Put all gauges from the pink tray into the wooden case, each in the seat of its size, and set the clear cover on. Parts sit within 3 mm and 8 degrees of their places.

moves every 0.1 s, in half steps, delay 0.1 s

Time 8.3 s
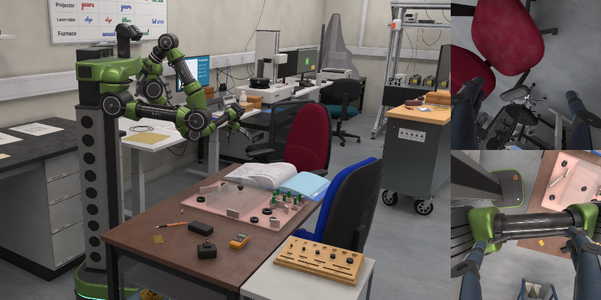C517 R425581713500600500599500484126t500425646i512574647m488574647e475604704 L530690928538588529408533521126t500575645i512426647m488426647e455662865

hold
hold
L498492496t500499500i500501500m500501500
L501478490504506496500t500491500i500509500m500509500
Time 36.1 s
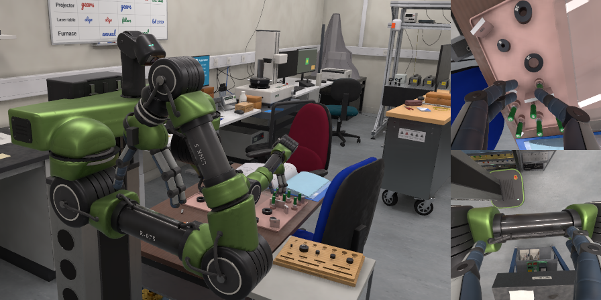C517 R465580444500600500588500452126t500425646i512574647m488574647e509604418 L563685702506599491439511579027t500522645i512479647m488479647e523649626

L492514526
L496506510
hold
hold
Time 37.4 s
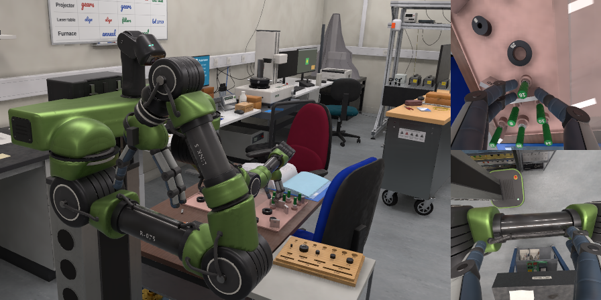C517 R465580444500600500588500452126t500425646i512574647m488574647e509604418 L563696707506599492435510575027t500522645i512479647m488479647e523648627

Li500505500m500505500
Lt500495500i500505500m500505500
Lt500495500i500505500m500505500
Lt500495500i500505500m500505500
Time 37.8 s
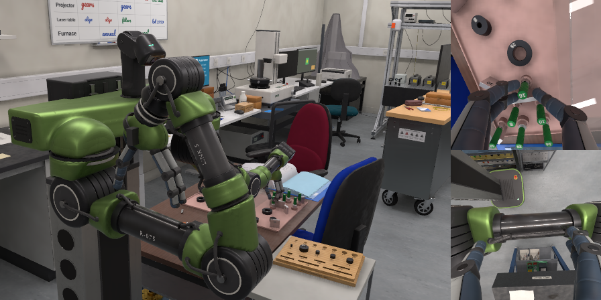C517 R465580444500600500588500452126t500425646i512574647m488574647e509604418 L563696707507599492435510575017t500518645i512484647m488483647e523648627

Lt500495500i500505500m500505500
Lt500495500i500506500m500505500
Lt500495500i500506500m500505500
Lt500501500i500501500m500505500
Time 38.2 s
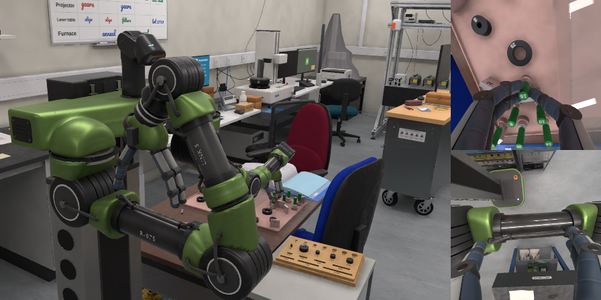C517 R465580444500600500588500452126t500425646i512574647m488574647e509604418 L563696707507599492435510575007t500512646i512489647m488488647e523648627

L497496500t500497498i500503498m500503498
L497492500t500492496i500506497m500505497
L497486500
L497478500
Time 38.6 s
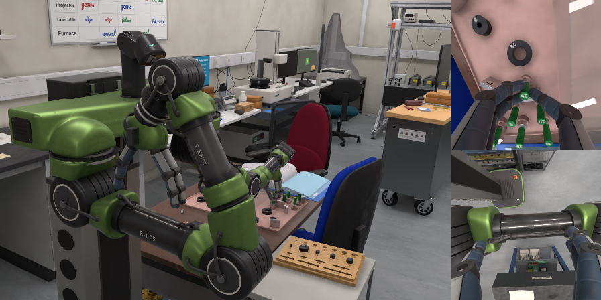C517 R465580444500600500588500452126t500425646i512574647m488574647e509604418 L563695707507599492435510575005t500512645i512490647m488490646e523648627

L496472499
L497470497
L499476499
L499484499
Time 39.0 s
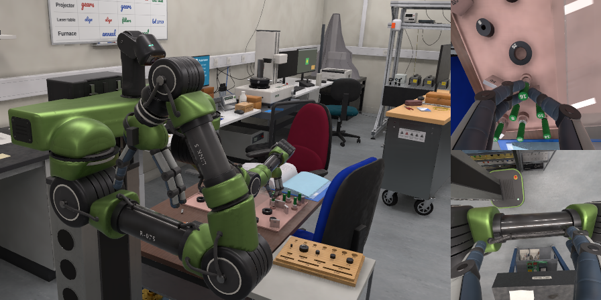C517 R465580444500600500588500452126t500425646i512574647m488574647e509604418 L563691707507600493435510575004t500511645i512490647m488490646e523648627

hold
hold
hold
L497474497
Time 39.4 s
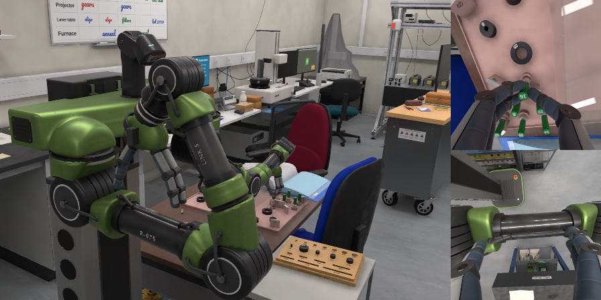C517 R465580444500600500588500452126t500425646i512574647m488574647e509604418 L563690707507599492435510575004t500511645i512490647m488490646e523647627

L497450489500502500500
L498420470500506500500
L501404446500512500500
L504400419500520500500
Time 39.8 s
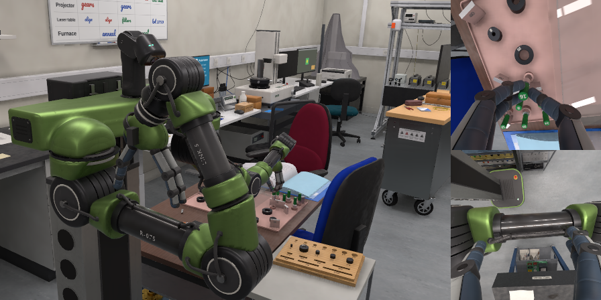C517 R465580444500600500588500452126t500425646i512574647m488574647e509604418 L563681704506600493437510577004t500511645i512490647m488490646e524648626

L509406396500524500500i500506498m500506498
L514420379501530499500t500492497i500507497m500507497
L519434368504534498500t500491496i500508497m500508497
L525448362508540497500
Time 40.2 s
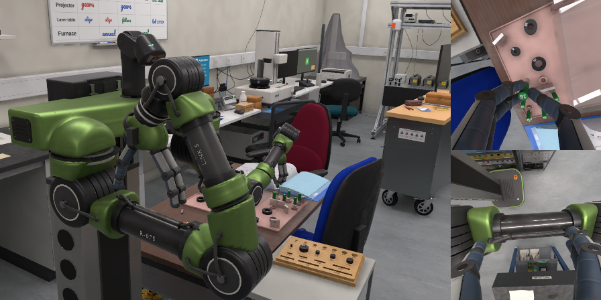C517 R465580444500600500588500452126t500425646i512574647m488574647e509604418 L565667687506600493449509585004t500511645i512491646m488490646e525655618

L529460360514542497500
L534474357515544495500i500507497
L543484357514542497500
L551490357511542497500
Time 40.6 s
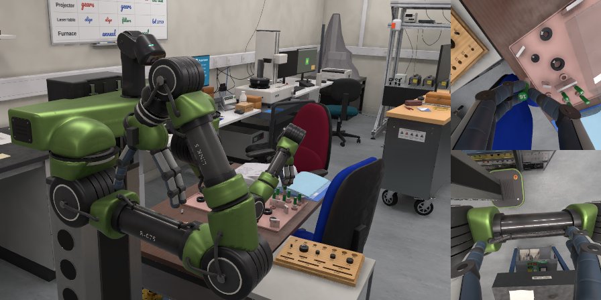C517 R465580444500600500588500452126t500425646i512574647m488574647e509604418 L571663665507600500469502595003t500511644i512491646m488490646e526665605

L559494361508540497500
L563498365506538497500
L569504367501536499500
L575510373497534500500t500495498i500505498m500505498
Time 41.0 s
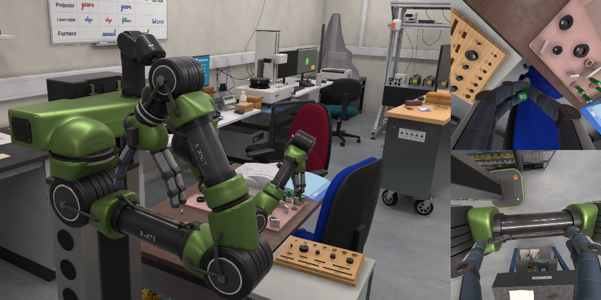C517 R465580444500600500588500452126t500425646i512574647m488574647e509603418 L583663641509600503492498600003t500511644i512491646m488490646e528669593

L579518377493532502500
L582528382490530505500
L584538387486526506500t500494498
L584552392485524510500
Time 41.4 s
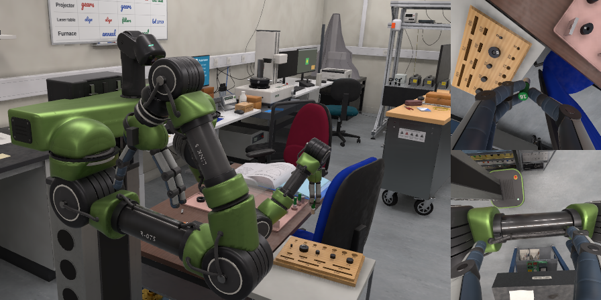C517 R465580444500600500588500452126t500425646i512574647m488574647e509603418 L595667625506600498507502600004t500511645i512491646m488490646e532669584

L581564398483520512500t500492497m500506497
L572578411488518510500t500491497i500506497m500507497
L558586429492514506500i500507497
L539584452496510502500m500508497
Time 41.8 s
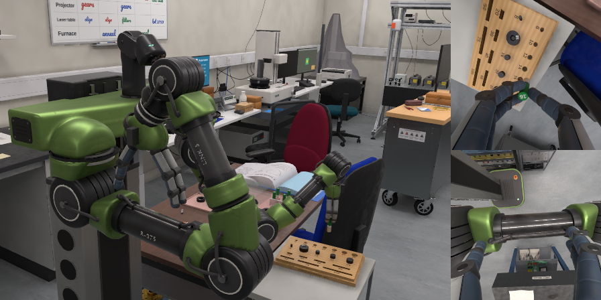C517 R465580444500600500588500452126t500425646i512574647m488574647e509603418 L607678610499600490517510598003t500511645i512491646m488490646e535668579

L522572471
L508548486499504499500
hold
L500508497t500495498i500505498m500505498
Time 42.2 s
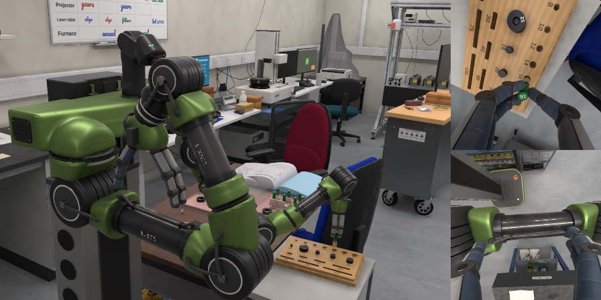C517 R465580444500600500588500452126t500425646i512574647m488574647e509603418 L610688607499599489519511597003t500511645i512491646m488490646e533670576

hold
hold
Lt500494498
L497498500501500499500
L497504500503500497500
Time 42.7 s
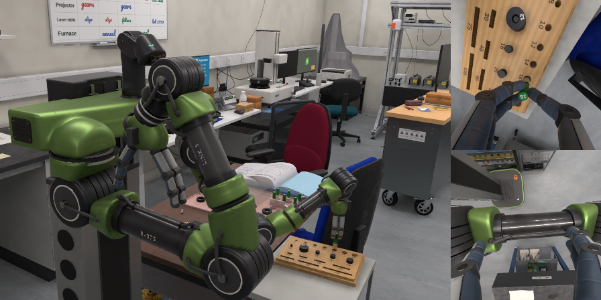C517 R465580444500600500588500452126t500425646i512574647m488574647e509603418 L610688606499599489520511597004t500511645i512491646m488490646e533670576

L496510499
L496514499504500498500
L497514500
L497516500
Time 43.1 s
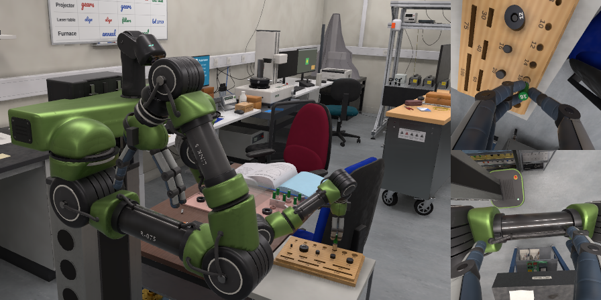C517 R465580444500600500588500452126t500425646i512574647m488574647e509603418 L610690606500600491520509598004t500511645i512491646m488490646e531672576

L497516500
L497518500
L499516499
L499512499
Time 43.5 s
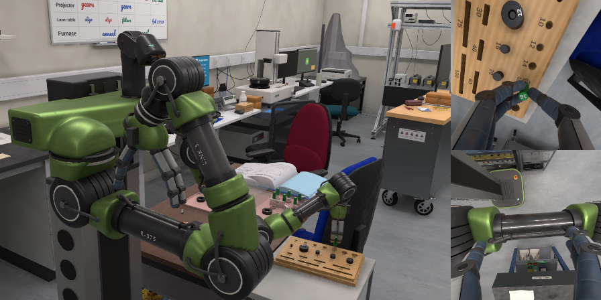C517 R465580444500600500588500452126t500425646i512574647m488574647e509603418 L610693607500600491520509598004t500511645i512491646m488490646e530672575

hold
hold
L497498500
hold
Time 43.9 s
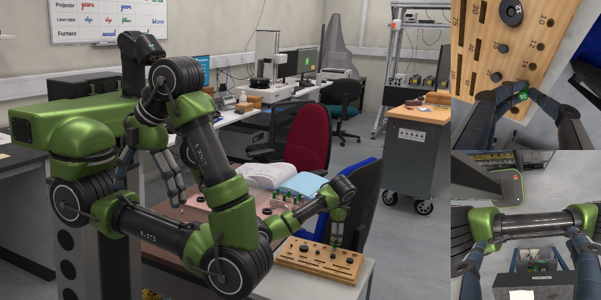C517 R465580444500600500588500452126t500425646i512574647m488574647e509603418 L610694606500600491520509598004t500511645i512491646m488490646e530672575

hold
Lt500497499i500502499m500503499
Lt500500499i500501500m500501500
Lt500502500i500499500m500498500
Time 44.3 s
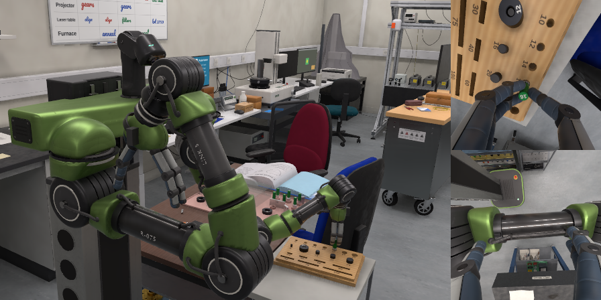C517 R465580444500600500588500452126t500425646i512574647m488574647e509603418 L610694607500600491520509598004t500511645i512490646m488490646e530673575

Lt500503500i500497500m500497500
Lt500504500i500496500m500496500
Lt500505500i500493500m500494500
Li500494500
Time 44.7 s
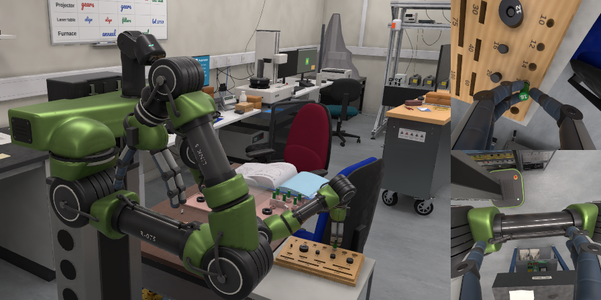C517 R465580444500600500588500452126t500425646i512574647m488574647e509603418 L610694607500600491520509598012t500515645i512487646m488486646e530673575

hold
hold
Lt500501500
hold
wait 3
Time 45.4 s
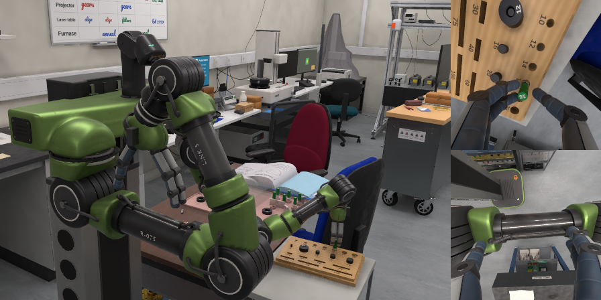C517 R465580444500600500588500452126t500425646i512574647m488574647e509603418 L610694607500600491520509598020t500519645i512482646m488482646e530673575

L497486500
L496464502
L486438509
L471416522
L452406540
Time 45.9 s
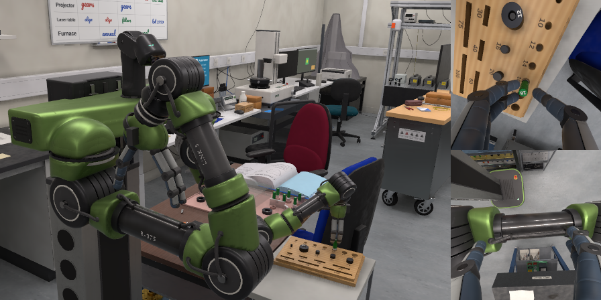C517 R465580444500600500588500452126t500425646i512574647m488574647e509603418 L609689607500600491520508598020t500519645i512482646m488482646e531671576

L433406558500498500500
L419416572t500509500i500491500m500491500
L408430584501498501500t500517500i500483500m500483500
L406444593t500516500i500484500m500484500
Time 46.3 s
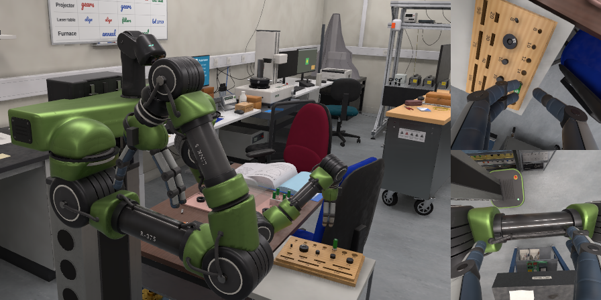C517 R465580444500600500588500452126t500425646i512574647m488574647e509603418 L599675616501600491519508598029t500524645i512478647m488478646e531671582

L403456598504500501500
L406466604
L406476610504498501500
L411484614
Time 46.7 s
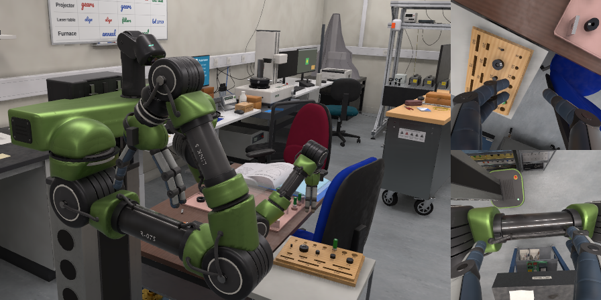C517 R465580444500600500588500452126t500425646i512574647m488574647e509603418 L584668632500600493519507598055t500537645i512465647m488465646e526671590

L415494618
L421500620503498500500
L427508623
L432518626503498500500
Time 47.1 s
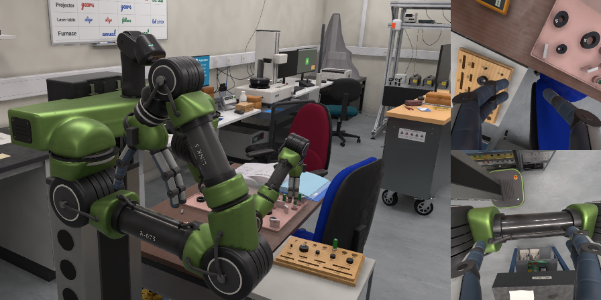C517 R465580444500600500588500452126t500425646i512574647m488574647e509603418 L570667653500600494518506598055t500537645i512464647m488464646e521671598

L437528627504498501500
L444538625
L451550623
L458562619503498500500
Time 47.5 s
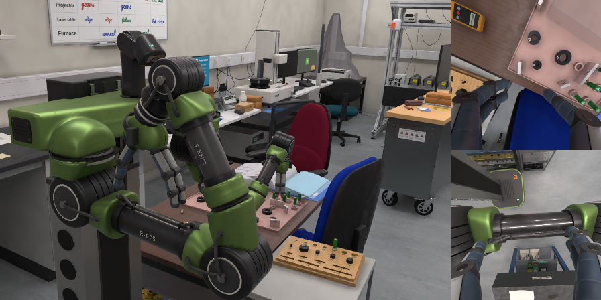C517 R465580444500600500588500452126t500425646i512574647m488574647e509604418 L561673673499600495517505598055t500537645i512464647m488464646e516669606

L464576614
L471588599503498500500
L477598580
L485596557
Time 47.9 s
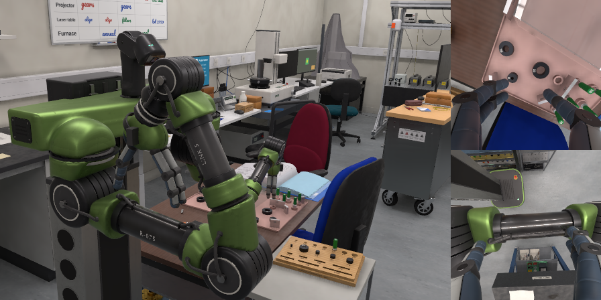C517 R465580444500600500588500452126t500425646i512574647m488574647e509604418 L556686690499600495516505599055t500537645i512464647m488464646e512668611

L491586533
L496564516
L497538506
hold
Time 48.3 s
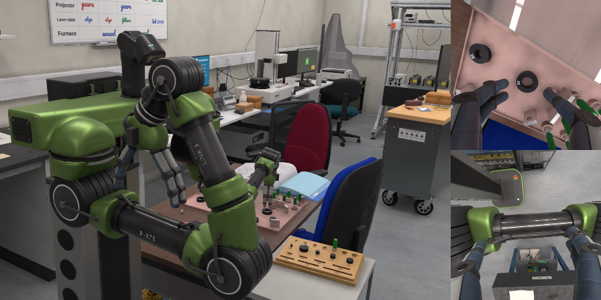C517 R465580444500600500588500452126t500425646i512574647m488574647e509604418 L555697694499600495516505599055t500537645i512464647m488464646e510669610

hold
L499500499
hold
hold
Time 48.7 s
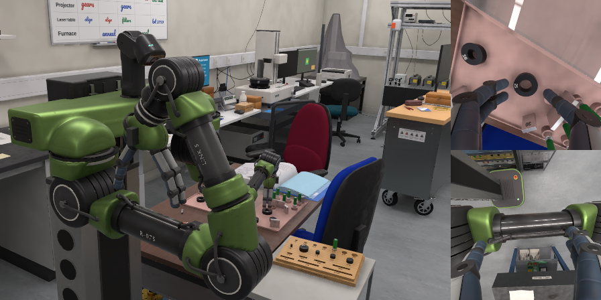C517 R465580444500600500588500452126t500425646i512574647m488574647e509604418 L555698694499600496516504599055t500537645i512464647m488464646e510669610

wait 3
L499498499
hold
hold
L499512499501500499500
L499528499
L499536499
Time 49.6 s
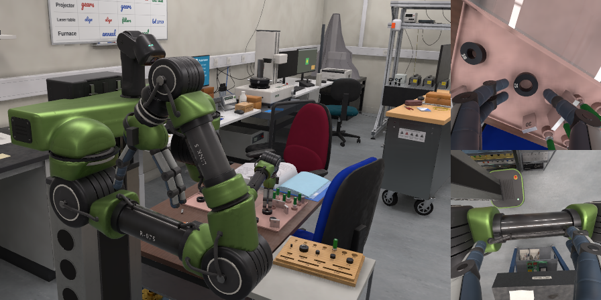C517 R465580444500600500588500452126t500425646i512574647m488574647e509604418 L556700694499600496516504599055t500537645i512464647m488464646e510670609

L499536499
hold
L499514499
hold
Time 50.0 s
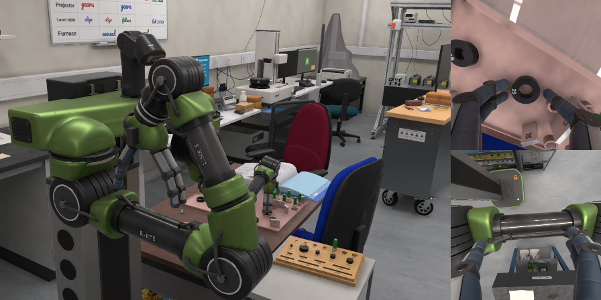C517 R465580444500600500588500452126t500425646i512574647m488574647e509604418 L556705694500600496516504599055t500537645i512464647m488464646e509671608

L497500500t500496500i500504500m500504500
Lt500495500i500505500m500505500
Li500505500m500505500
Lt500495500i500505500m500505500
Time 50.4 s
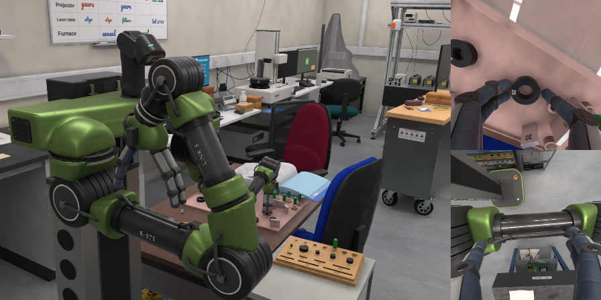C517 R465580444500600500588500452126t500425646i512574647m488574647e509604418 L556705694500600497516503599048t500533645i512468647m488468647e509671608

Lt500495500i500505500m500505500
Li500505500m500505500
Lt500501500i500501500m500501500
Lt500494499i500504499m500504499
Lt500488497i500509498m500508498
Lt500483495i500513497m500512497
hold
L499494499t500484496i500513497m500513497
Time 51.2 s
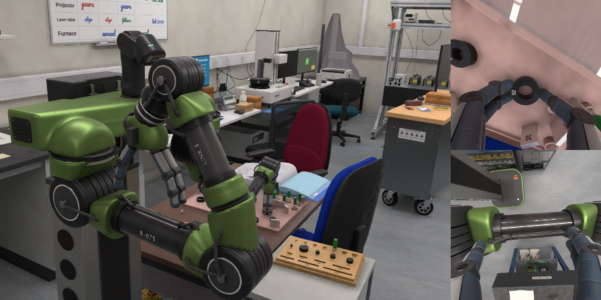C517 R465580444500600500588500452126t500425646i512574647m488574647e509604418 L556705694500600497516503599039t500528645i512472647m488473646e509671608

L499492499
L499484499
L497478500
L497472500
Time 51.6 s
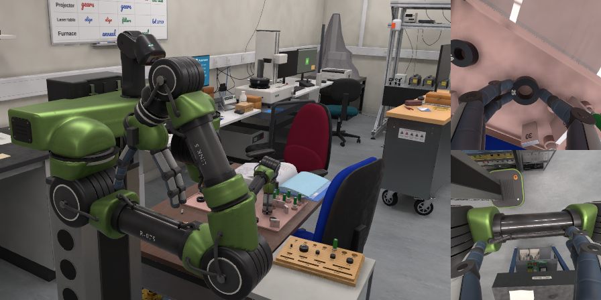C517 R465580444500600500588500452126t500425646i512574647m488574647e509604418 L556704694500600497516503599039t500528645i512472647m488473646e509671608

L497470500
L499474499
hold
hold
